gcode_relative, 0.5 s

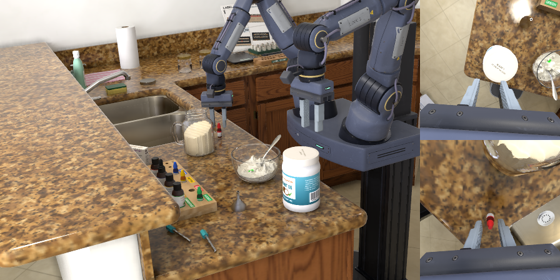R 408 -247 51, -1 0 -100, 85 -53 -1, 29. L 413 370 238, 0 1 -100, 17 -99 -1, 38. Base. Camera 1148 1483 732, -35 -86 -37, -91 40 -7

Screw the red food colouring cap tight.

T1 G91 G1 X0.5 Y-0.5 Z0.3 A0.3 B-0.3 C58.5 S29.3
